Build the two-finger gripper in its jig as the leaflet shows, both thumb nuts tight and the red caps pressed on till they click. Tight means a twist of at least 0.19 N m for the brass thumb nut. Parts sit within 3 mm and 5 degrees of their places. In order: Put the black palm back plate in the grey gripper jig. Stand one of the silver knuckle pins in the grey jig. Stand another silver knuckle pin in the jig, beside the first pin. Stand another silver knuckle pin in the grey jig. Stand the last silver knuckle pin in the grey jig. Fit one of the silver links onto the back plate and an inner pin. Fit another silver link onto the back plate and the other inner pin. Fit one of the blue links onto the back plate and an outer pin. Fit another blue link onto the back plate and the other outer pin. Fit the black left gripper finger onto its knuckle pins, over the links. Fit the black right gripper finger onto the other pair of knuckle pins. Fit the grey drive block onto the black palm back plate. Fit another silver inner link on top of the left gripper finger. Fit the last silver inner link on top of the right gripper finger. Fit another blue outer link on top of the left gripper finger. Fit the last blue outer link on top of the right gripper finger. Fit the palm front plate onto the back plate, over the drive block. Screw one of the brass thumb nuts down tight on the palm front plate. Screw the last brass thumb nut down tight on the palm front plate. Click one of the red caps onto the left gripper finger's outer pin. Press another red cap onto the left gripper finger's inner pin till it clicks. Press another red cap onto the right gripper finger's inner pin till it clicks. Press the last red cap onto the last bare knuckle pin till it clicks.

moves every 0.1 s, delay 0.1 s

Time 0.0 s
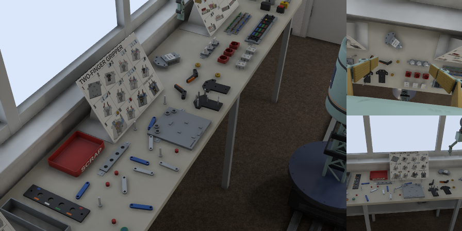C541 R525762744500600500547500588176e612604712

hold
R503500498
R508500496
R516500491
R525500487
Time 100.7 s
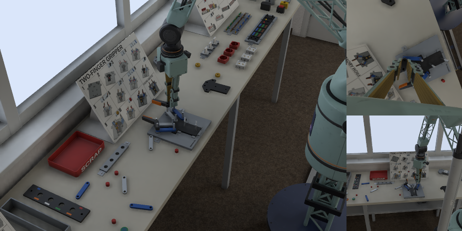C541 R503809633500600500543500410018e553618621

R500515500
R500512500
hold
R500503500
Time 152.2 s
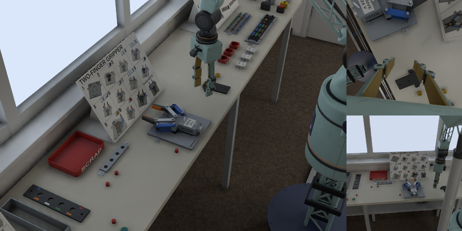C541 R540810661499600499454500589073e568611648

R531508535501548498500
R528507531501543499500
R521507525501534499500
R515506517501522499500
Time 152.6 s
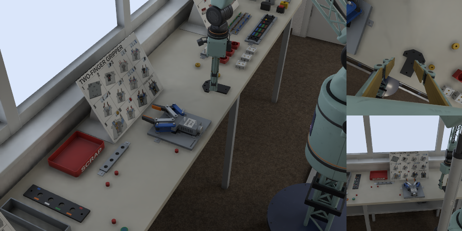C541 R552813675499600499521501598073e574613661

R509504509501512499500
R504502504501505499500
hold
hold
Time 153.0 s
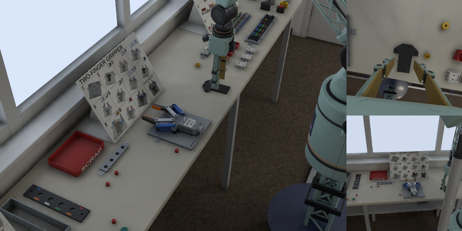C541 R557815680500600499543501590073e576615666

hold
hold
hold
hold
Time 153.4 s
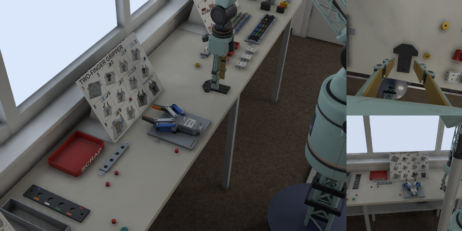C541 R557815680500600500543500590073e576615666

R499504501
R499507501
R499514501
R499517501
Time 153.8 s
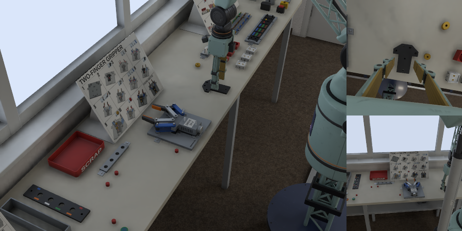C541 R557816680500600500542500591073e575616667

R499515501
R500509500
hold
hold
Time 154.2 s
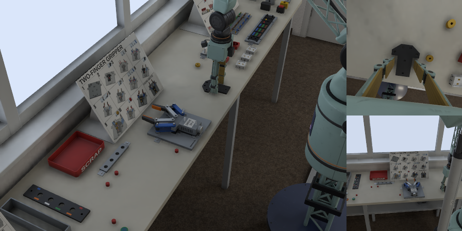C541 R556822680500600499542500591073e572621669

hold
R500500500500500500460
R500500500500500500460
R500500500500500500460
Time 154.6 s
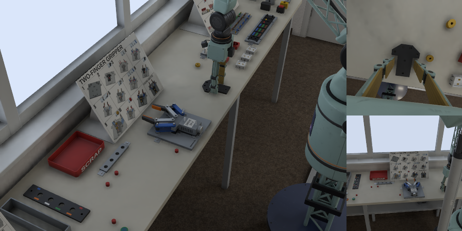C541 R556822680500600500542500591070e572621669

R500500500500500500460
R500500500500500500490
R500500500500500500490
R500500501500500500490
hold
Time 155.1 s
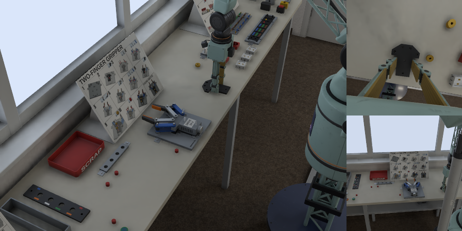C541 R556822680500600500542500591055e572621669

hold
hold
hold
hold
hold
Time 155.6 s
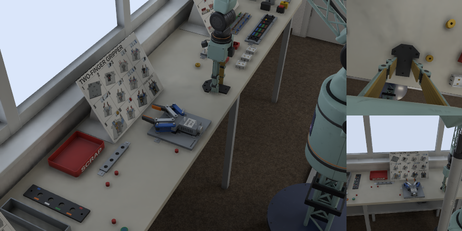C541 R556822680500600500542500591055e572621669

hold
R500495500
R500488499
R499479496
R496474492
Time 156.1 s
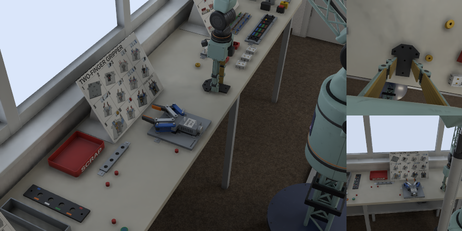C541 R556820680500600500542500591055e573619668

R490479480
R483486467500501500500
R476491453
R472490443500501500500
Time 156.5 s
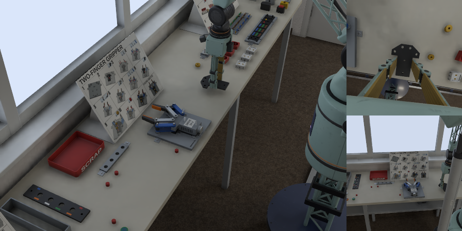C541 R552812673500600500543500590055e574612659

R469489438499501500500
R467490437
R467489437498501501500
R468489436498502501500
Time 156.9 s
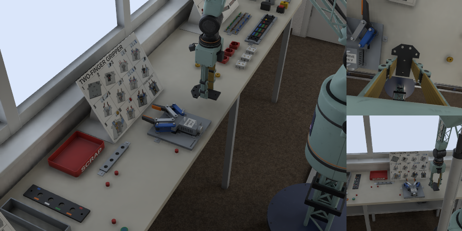C541 R540808649501600502544498590055e566609637

R468489436
R469490437497501501500
R471492442497501501500
R475493450497501501500
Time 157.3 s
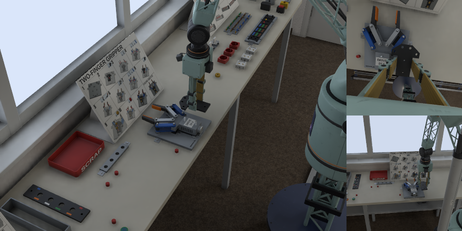C541 R527803623501600502546497589055e562607615

R482496463
R487498476
R494500489
R498500496498501501500
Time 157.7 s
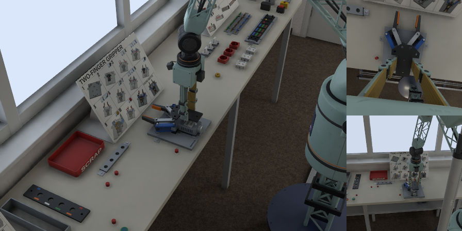C541 R518801607501600502546498589055e560607603

hold
hold
hold
hold
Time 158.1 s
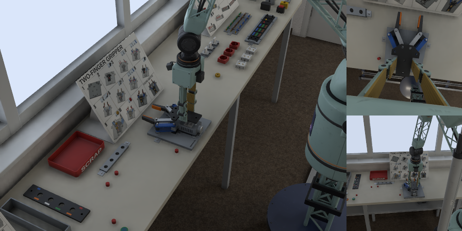C541 R518802606500600500547500588055e560607603

hold
R500501500
R500503499
R500505499
R500505499
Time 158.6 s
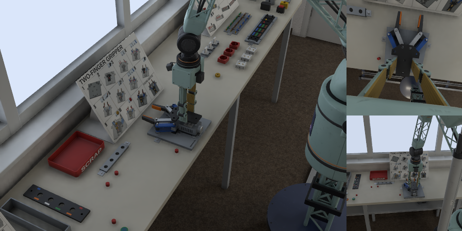C541 R518803606500600500547500588055e560607603

R500505500
R500505500
R500508500
R500511500
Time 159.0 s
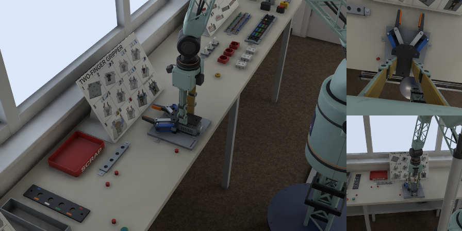C541 R518805606500600500547500588055e558609603

R500511500
R501508500
hold
R500501500
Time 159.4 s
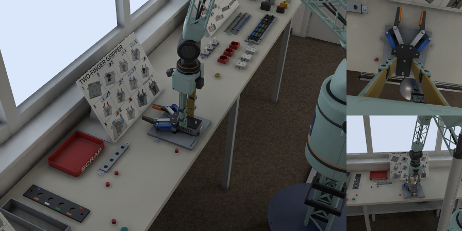C541 R518809606500600500547500588055e555612603

hold
hold
R500501500500500500511
hold
hold
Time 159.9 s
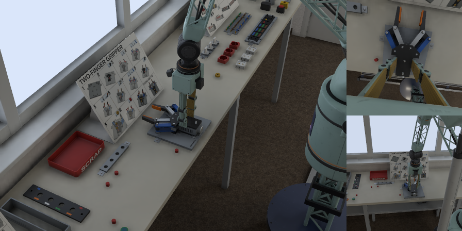C541 R518809606500600500547500588055e555612603

hold
hold
hold
R500497500
R500491500
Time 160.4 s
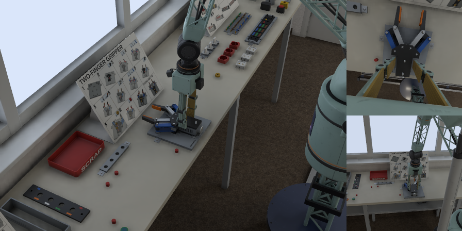C541 R518809606500600500547500588066e555613603

R500484501
R501479502500499500500
R504482508500497500500
R508491518500493500500
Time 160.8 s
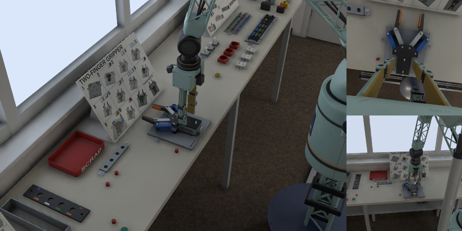C541 R518804607500600500547500588066e559608603

R513501533500488499476
R518507547500484499500
R523507557500480500500
R526508563500478500500
